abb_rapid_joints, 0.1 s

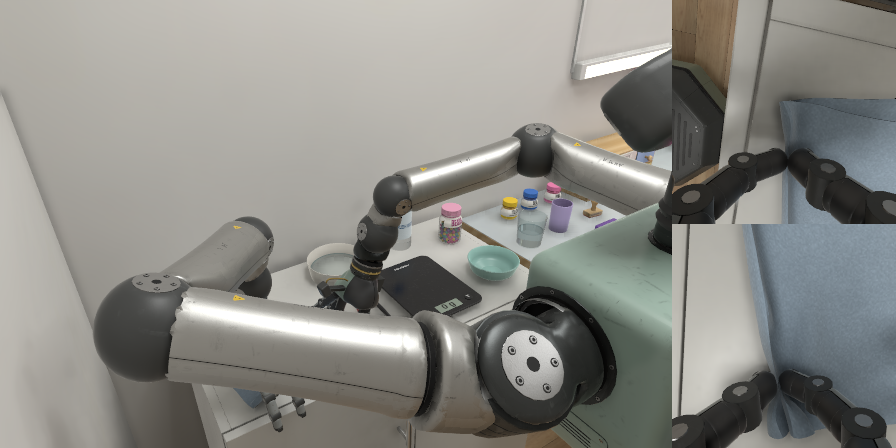R joints 98 -4 -101 81 -59 9 171, 502 198 830, 3 35 -94, 99 12 8, 0, tips 0 -13 145, 23 87 141, 0 4 148, -23 87 141. L joints 127 63 -135 114 -74 11 -36, 456 383 829, -1 -1 -100, 99 13 -1, 0, tips 0 12 143, 23 -79 144, 0 -5 144, -23 -79 144. Torso joints 607. Camera -175 542 1510, 78 -39 -49, -48 -88 -5
T_ROB_R: MoveAbsJ [98.2,-3.8,-101.0,81.0,-59.2,8.9,170.5], vmax, fine, tool0;
T_ROB_R: g_MoveTo 0.0;
T_ROB_R: Set_thumb [0.0,-12.8,145.1];
T_ROB_R: Set_index [23.0,87.2,141.1];
T_ROB_R: Set_middle [0.0,4.0,148.4];
T_ROB_R: Set_ring [-23.0,87.2,141.1];
T_ROB_L: MoveAbsJ [127.4,62.9,-135.0,114.1,-73.7,10.6,-36.3], vmax, fine, tool0;
T_ROB_L: g_MoveTo 0.0;
T_ROB_L: Set_thumb [0.0,11.6,143.4];
T_ROB_L: Set_index [23.0,-78.8,144.4];
T_ROB_L: Set_middle [0.0,-5.3,144.3];
T_ROB_L: Set_ring [-23.0,-78.8,144.4];
Set_torso [607.3];

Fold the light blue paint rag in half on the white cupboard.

T_ROB_R: MoveAbsJ [98.2,-3.7,-101.0,81.1,-59.2,9.0,170.5], vmax, fine, tool0;
T_ROB_R: Set_thumb [0.0,5.7,136.4];
T_ROB_R: Set_index [23.0,87.1,141.2];
T_ROB_R: Set_middle [0.0,-25.2,130.3];
T_ROB_R: Set_ring [-23.0,87.1,141.2];
T_ROB_L: MoveAbsJ [127.7,63.4,-134.9,114.8,-74.0,10.4,-36.0], vmax, fine, tool0;
T_ROB_L: g_MoveTo 22.1;
T_ROB_L: Set_thumb [0.0,24.6,144.4];
T_ROB_L: Set_index [23.0,-96.8,133.4];
T_ROB_L: Set_middle [0.0,-23.3,146.3];
T_ROB_L: Set_ring [-23.0,-96.8,133.4];
